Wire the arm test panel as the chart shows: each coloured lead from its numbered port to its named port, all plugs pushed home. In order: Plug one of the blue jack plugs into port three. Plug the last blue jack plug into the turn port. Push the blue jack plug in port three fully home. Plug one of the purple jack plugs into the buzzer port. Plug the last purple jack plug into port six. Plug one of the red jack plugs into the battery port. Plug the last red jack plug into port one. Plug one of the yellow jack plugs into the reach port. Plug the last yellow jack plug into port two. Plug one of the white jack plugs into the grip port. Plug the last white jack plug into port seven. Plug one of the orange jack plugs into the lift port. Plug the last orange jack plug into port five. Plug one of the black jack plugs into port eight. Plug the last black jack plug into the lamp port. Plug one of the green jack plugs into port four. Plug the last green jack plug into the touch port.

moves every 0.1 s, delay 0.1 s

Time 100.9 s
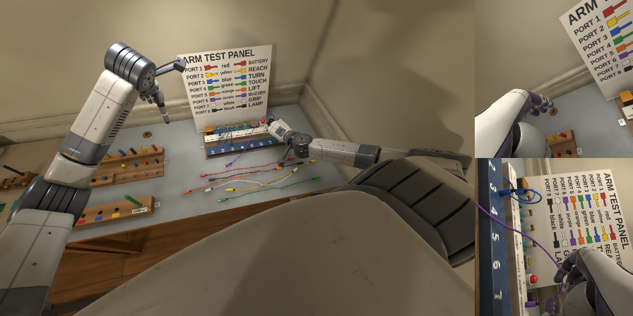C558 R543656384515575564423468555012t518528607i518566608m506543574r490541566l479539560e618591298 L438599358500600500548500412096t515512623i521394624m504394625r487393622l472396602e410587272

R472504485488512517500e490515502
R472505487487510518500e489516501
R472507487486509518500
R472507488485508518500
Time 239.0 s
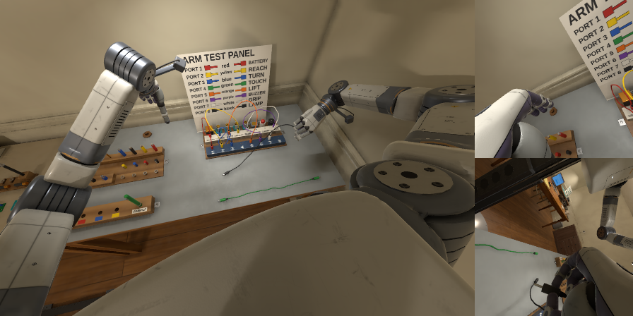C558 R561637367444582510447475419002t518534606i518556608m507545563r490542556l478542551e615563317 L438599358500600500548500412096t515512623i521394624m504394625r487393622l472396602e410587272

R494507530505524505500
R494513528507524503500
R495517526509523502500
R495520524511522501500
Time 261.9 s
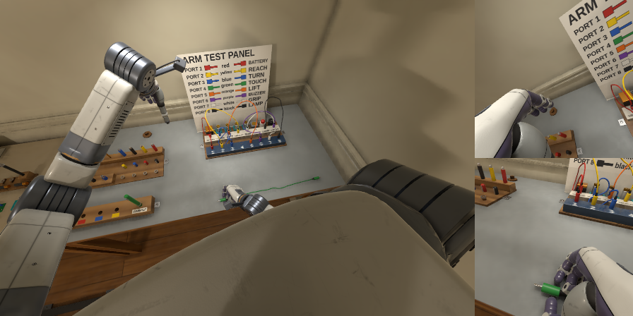C558 R486689309450586488477500597012t517528606i517566608m507543574r490540566l479539559e580629241 L438599358500600500548500412096t515512623i521394624m504394625r487393622l472396602e410587272

Rt500504500i500495500
Ri500495500
R500499500t500502500i501495500
R500494501t500502500i501495500e504499503
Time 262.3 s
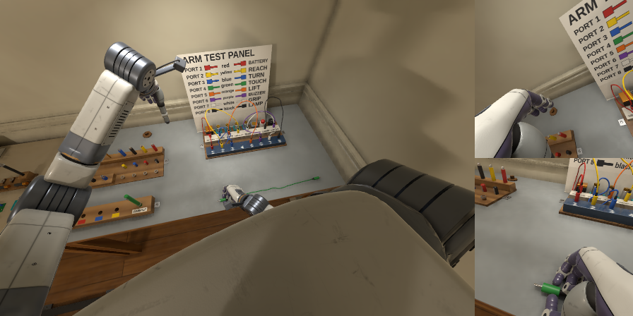C558 R486689309450586488477501597004t518533606i518559608m507543574r490540566l479539559e580629241 L438599358500600500548500412096t515512623i521394624m504394625r487393622l472396602e410587272

R501488502502499499500t500499499i500499499e507499505
R501482504506496496500t500502498i500498498m500500499r500500499l500500499e509499507
R503478507511492493500t501505497i501496497m500500497r500500497l500500497
R504474513516488489500l501500497
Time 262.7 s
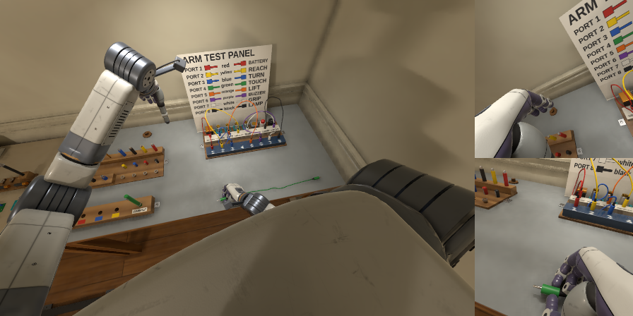C558 R487684310453588491474496596003t518533606i518557607m507543573r490540565l479539559e583629243 L438599358500600500548500412096t515512623i521394624m504394625r487393622l472396602e410587272

R506472520519485487500t501505498i501494497m500500497r500500497
R509473529521483486500m500500497r500500497l501501497
R512475535521483485500m500500497
R513478539521483485500t500505498m500500497r500500497l500500498
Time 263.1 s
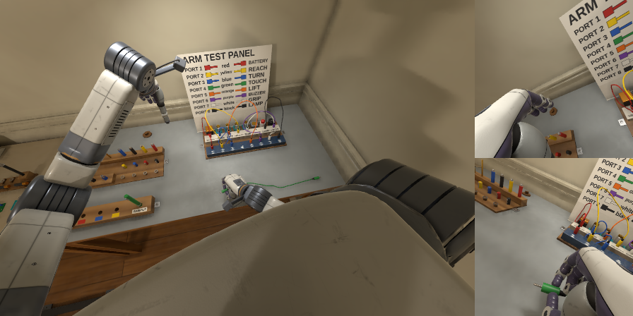C558 R490673320470595508452478585001t518534606i519557607m507543569r490540561l479540555e590628256 L438599358500600500548500412096t515512623i521394624m504394625r487393622l472396602e410587273

R513481540521483486500m500500497r500501497l500500498
R514483541521483486500
R515484542521483486500m500500497r500501498l500501498
R514487541521483486500
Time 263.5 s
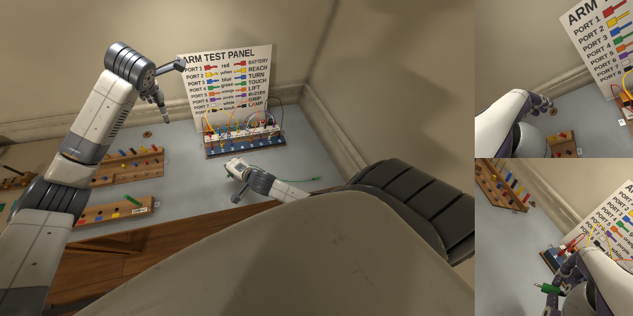C558 R496666337484594530430468563001t518534606i519557607m507543566r490541558l479540553e598622275 L438599358500600500548500412096t515512623i521394624m504394625r487393622l472396602e410587272

R514489543522483486500
R514491543522483486500m500501499r499501499l500501499
R514492544521484486500
R513494544521484486500
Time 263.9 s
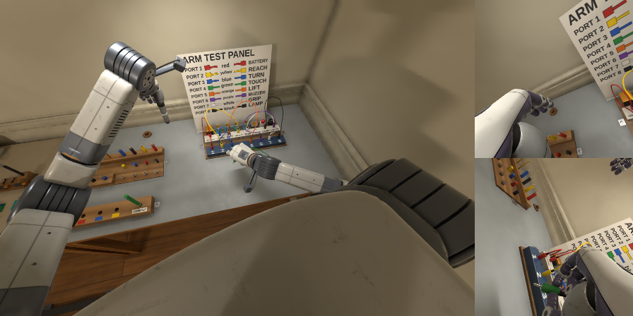C558 R501661355491583555412468534001t518534606i519557607m507544563r490542557l478541551e603613291 L438599358500600500548500412096t515512623i521394624m504394625r487393622l472396602e410587272

R511497544521483486500m500501499r500501499
R509499544521483486500
R507501542520484486500
R504504537518486487500
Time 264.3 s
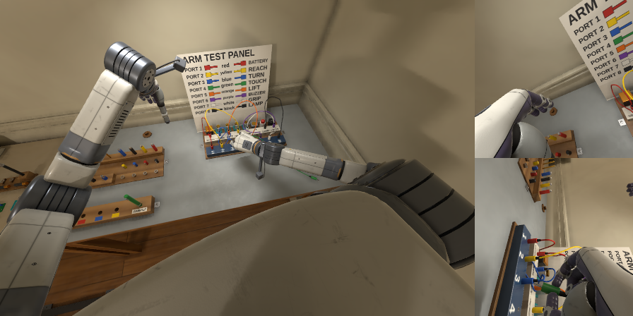C558 R505659373490566575402480505002t518534606i519557607m507545562r490542556l478541551e603606302 L438599358500600500548500412096t515512623i521394624m504394625r487393622l472396602e410587272

R502507530516488489500
R499508522512490492500
R498506514508493495500
R499503507
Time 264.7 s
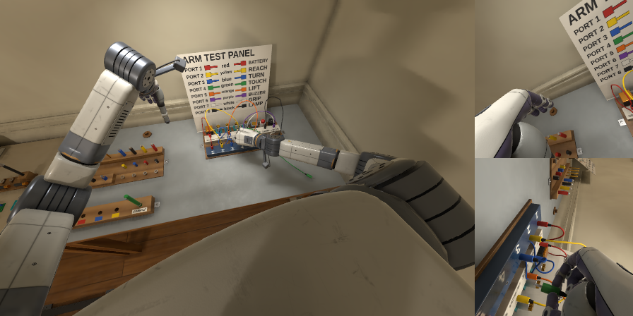C558 R506661385486551585401494487002t518534606i519557607m507545562r490543556l478541551e599606307 L438599358500600500548500412096t515512623i521394624m504394625r487393622l472396602e410587272

R500501502501499499500
hold
hold
R500505500501500500500
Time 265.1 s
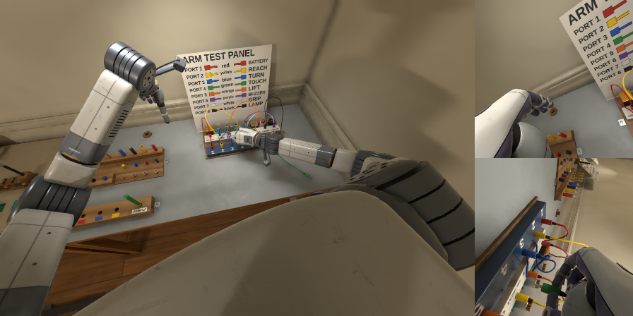C558 R505662386485549586401496485002t518534606i519557607m507545562r490543556l478541551e599606307 L438599358500600500548500412096t515512623i521394624m504394625r487393622l472396602e410587272

R501510500502500499500
R501515500502499499500
R501516500502499499500
R500516500
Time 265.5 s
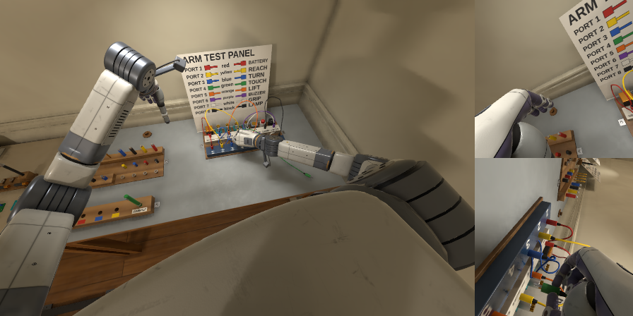C558 R506666386484547587401497484002t518534606i519557607m507545562r490543556l478541551e597610304 L438599358500600500548500412096t515512623i521394624m504394625r487393622l472396602e410587272

R500514500
R500510501501500500500
R500508500
R500506500
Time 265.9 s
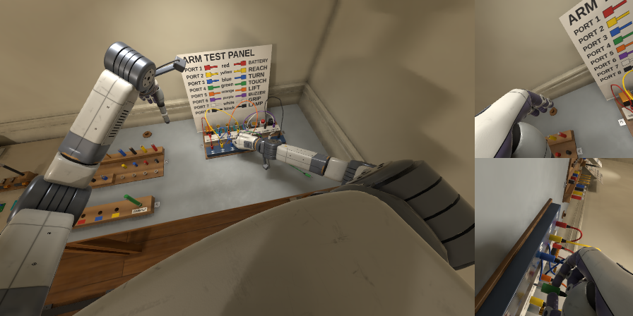C558 R506671386484547587401498483002t518534606i519557607m507545562r490543556l478541551e594614302 L438599358500600500548500412096t515512623i521394624m504394625r487393622l472396602e410587272

R500505500
R500504500
R500504499
R501503499
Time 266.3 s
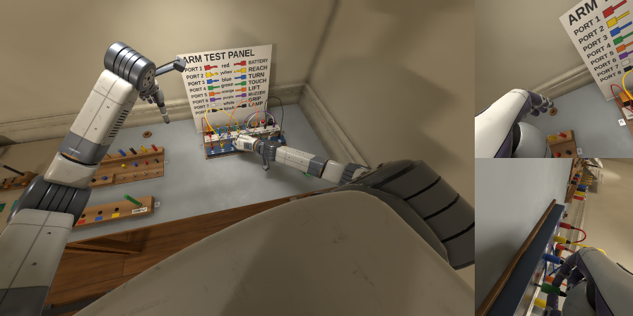C558 R506673386484546587401498483002t518534606i519557607m507545562r490543556l478541551e593615301 L438599358500600500548500412096t515512623i521394624m504394625r487393622l472396602e410587272

R501503499
hold
hold
hold
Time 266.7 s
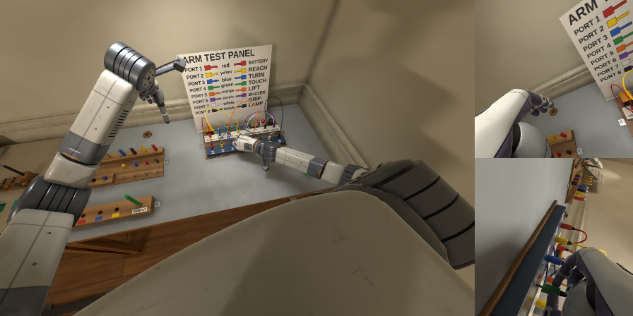C558 R506673386484546587401498483002t518534606i519557607m507545562r490543556l478541551e593616300 L438599358500600500548500412096t515512623i521394624m504394625r487393622l472396602e410587273

R501502501t501507497i502492496m500500501
Rt501514493i503486492m500499502r500500501l500500501
R501504501t502521487i504480486
R501505500m499500500
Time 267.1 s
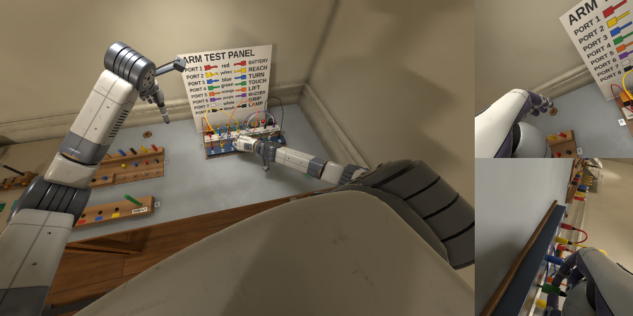C558 R506674386484546587401497483001t517535606i518557608m507544564r490542557l478541551e593616300 L438599358500600500548500412096t515512623i521394624m504394625r487393622l472396602e410587273

R501507500t503521487i505478485m500501499r500501499
R501508500l500500499
R501510499
R501512499
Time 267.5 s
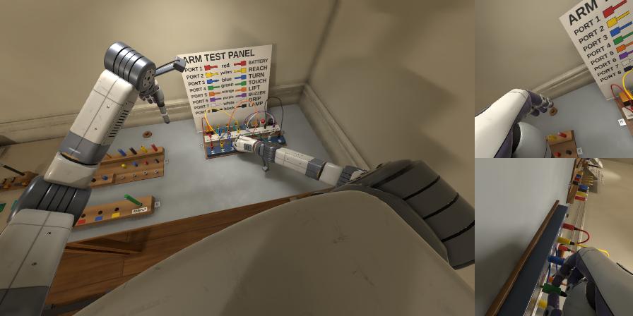C558 R506675387484546587401497483001t516536606i518557608m507545563r490543556l478541551e592617300 L438599358500600500548500412096t515512623i521394624m504394625r487393622l472396602e410587273

R501513499
R502511500
R502511500
hold
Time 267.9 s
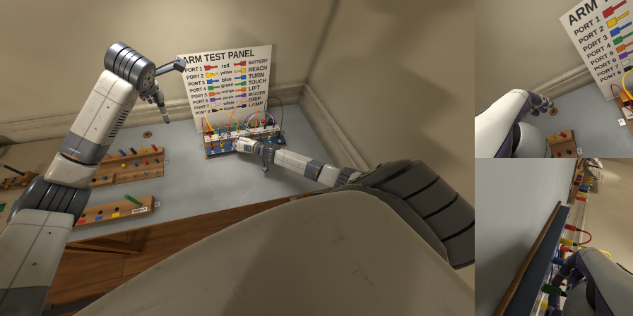C558 R505676387484546587401497483001t516536606i518557609m507545563r490543556l478541551e590618300 L438599358500600500548500412096t515512623i521394624m504394625r487393622l472396602e410587273

R501509500
R501506500
R501502500
R501500500
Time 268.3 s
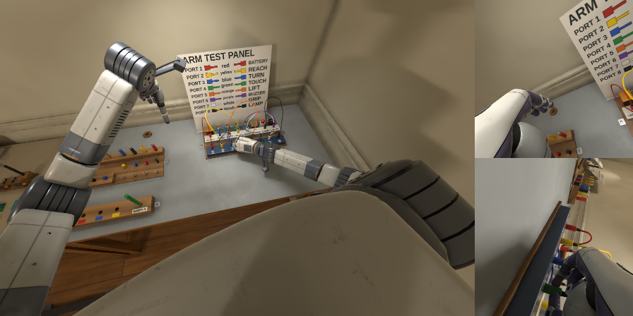C558 R505676386484546587401497483000t516536606i518557609m507545563r490543556l478541551e591618299 L438599358500600500548500412096t515512623i521394624m504394625r487393622l472396602e410587273

R501499500
hold
hold
R502499495t503516490i504483488
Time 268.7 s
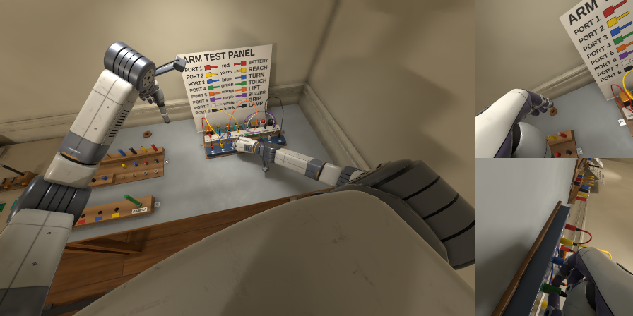C558 R506676386484546587401498484000t516536606i518557609m507545563r490543556l478541551e592617299 L438599358500600500548500412096t515512623i521394624m504394625r487393622l472396602e410587272

R503498491t501506497i501494497
R504495485t500499500i500501500
R505491479t500496501i500503499
R506483475t500494501i500504499
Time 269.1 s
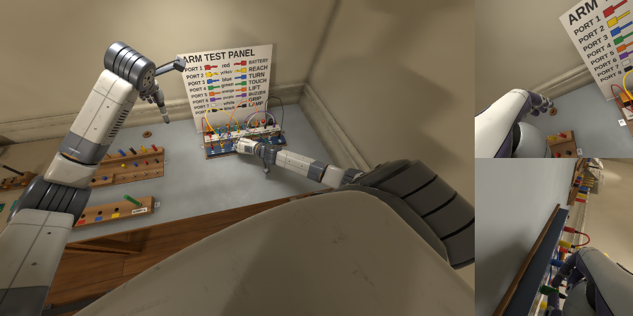C558 R507675381485547587401498484002t517535606i518558609m507545563r490543556l478541551e595617296 L438599358500600500548500412096t515512623i521394624m504394625r487393622l472396602e410587272

R505478476500499500500t500494500i499508499m500499505r500498503l501499504
R505473477497495500500m500500506r500499503l500499503
R505472476492490500500m500500506r500498506l501498505
R509472474488483500500t501499500m499499505r500499504l500500503
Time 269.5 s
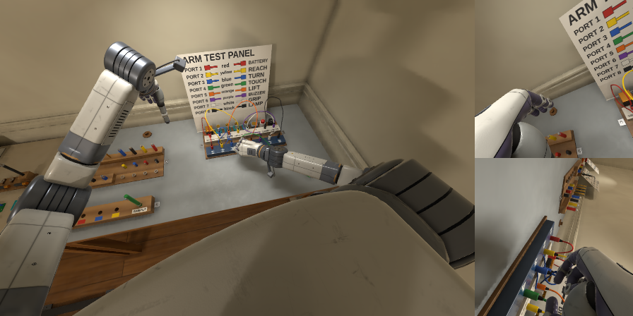C558 R509665372479550584403497477012t517529606i517566608m507545569r490542560l478540554e606606298 L438599358500600500548500412096t515512623i521394624m504394625r487393622l472396602e410587272

R513475474484478499500m499499504l500500503
R522480477483476497500m500499503r500500502l500500503e519421541
R530486482483477494500r500500502l501500502e511437527
R536493485483477491500m500500502r500500502e507456514
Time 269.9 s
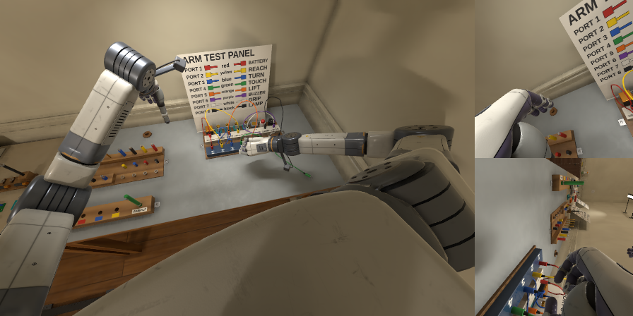C558 R516657361459567562413493450012t517528606i517566608m506543573r490541564l478540558e614578313 L438599358500600500548500412096t515512623i521394624m504394625r487393622l472396602e410587272

R539497487483476488500m500500501r500500502l501500501e503471509
R540500490483476486500e499483508
R540502493484478483500l500499501e494490511
R540506496484480480500e491497512
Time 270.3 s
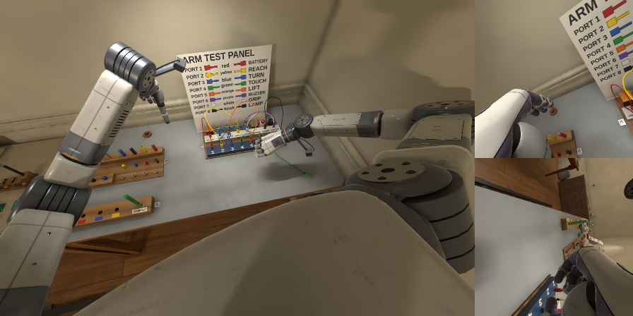C558 R531657356458585533432494427012t517528606i517566608m506543574r490541565l479539559e614570316 L438599358500600500548500412096t515512623i521394624m504394625r487393622l472396602e409587272

R539508497485482478500
R538510497485485476500
R537511498486488474500
R536514498485491473500
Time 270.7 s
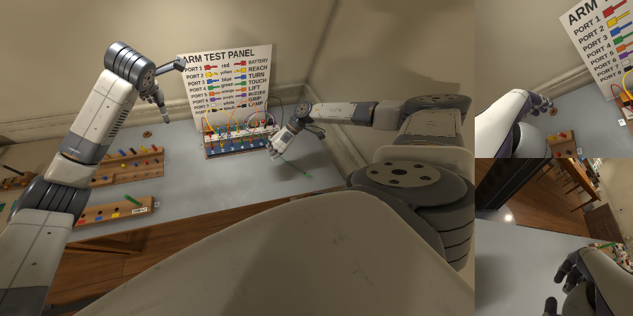C558 R547661354482598509447498415012t517528606i517566608m506543574r490541565l479539560e609571321 L438599358500600500548500412096t515512623i521394624m504394625r487393622l472396602e410587272

R535517499485493472500
R534520499485496472500
R532521500485498472500
R529521500486501474500
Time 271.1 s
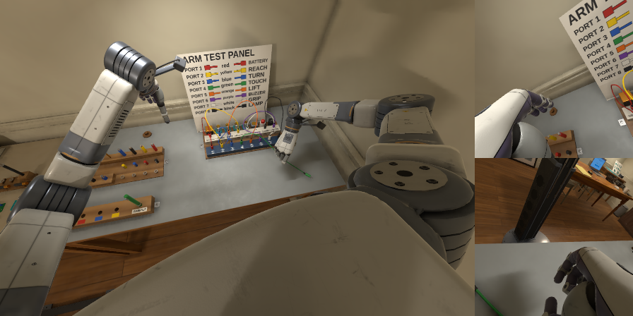C558 R562668352518598489452499412012t517528606i517566608m506543574r490541565l479539560e600577328 L438599358500600500548500412096t515512623i521394624m504394625r487393622l472396602e410587272

R526520500488502477500
R521517499490502482500e471515512
R515513499493502487500
R508507500496501493500
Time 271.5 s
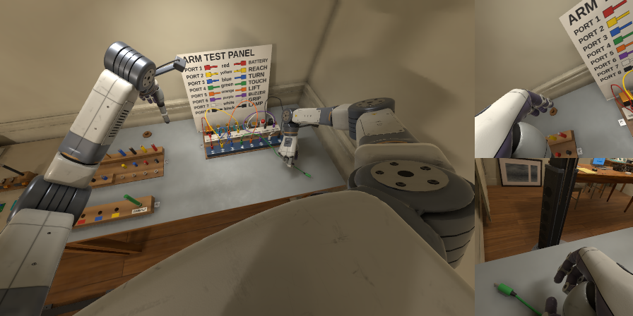C558 R571674352542588475450500414012t517528606i517566608m506543574r490541565l479539560e588583332 L438599358500600500548500412096t515512623i521394624m504394625r487393622l472396602e410587272

hold
R500500500500500499500
R500500500
hold
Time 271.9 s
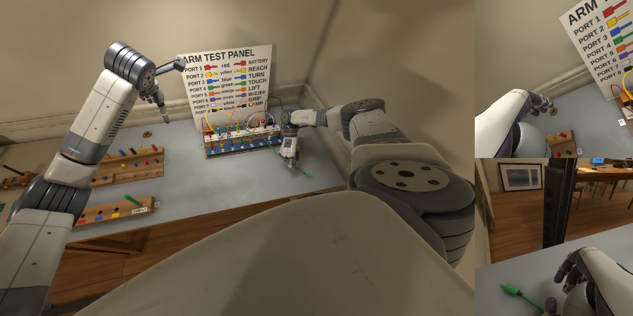C558 R572675352544586474449500414012t517528606i517566608m506543574r490541565l479539560e587584332 L438599358500600500548500412096t515512623i521394624m504394625r487393622l472396602e410587272

R503501499500501500500
R509504495500502500500
R517507491500505500500
R524511486500507500500
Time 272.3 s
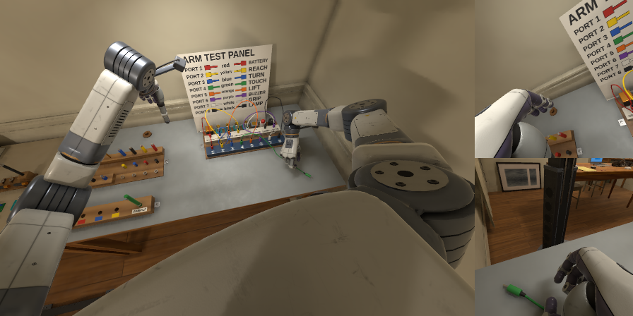C558 R576676350543586473446500416012t517528606i517566608m506543574r490541565l479539560e589584331 L438599358500600500548500412096t515512623i521394624m504394625r487393622l472396602e410587272

R528514484500507500500
R527516483500506500500
R523517487500505500500
R516518491
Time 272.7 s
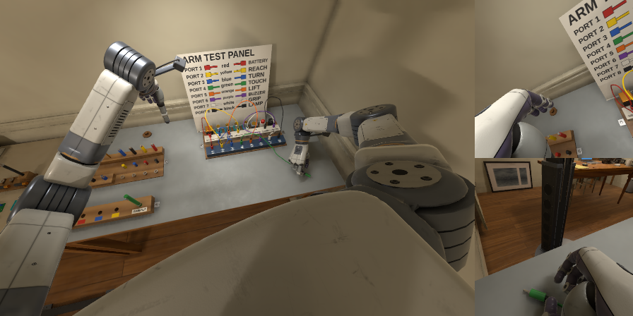C558 R586682344541586469439500421012t517528606i517566608m506543574r490541565l479539560e594586327 L438599358500600500548500412096t515512623i521394624m504394625r487393622l472396602e409587272

R508518494
R503515497
R501510499
hold
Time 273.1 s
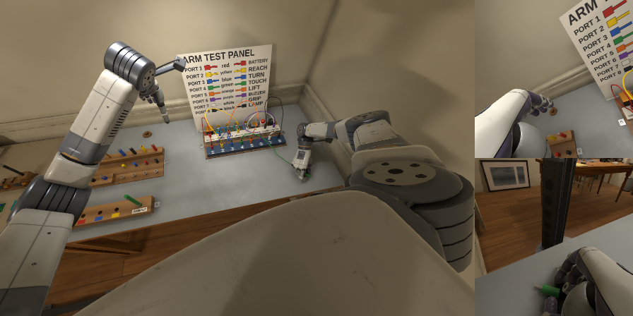C558 R588688342541586469439500421012t517528606i517566608m506543574r490541565l479539560e592590327 L438599358500600500548500412096t515512623i521394624m504394625r487393622l472396602e410587272

hold
hold
Rt500505500i501495500
hold
Ri501495500
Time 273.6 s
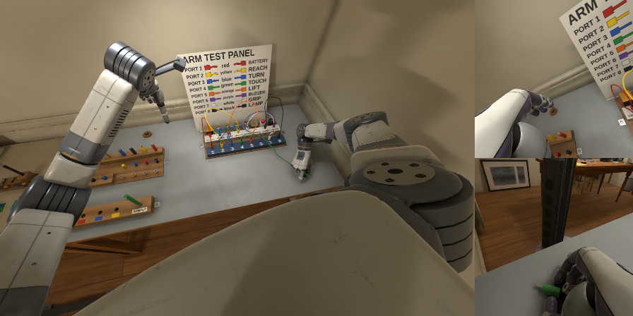C558 R588688342541586469439500421008t518531606i518563608m506543574r490541565l479539560e592590327 L438599358500600500548500412096t515512623i521394624m504394625r487393622l472396602e410587272

Ri500495500
R500498500i500495500
R499493500t499502500i500495500
R498487502502501501500t500500499i500499499
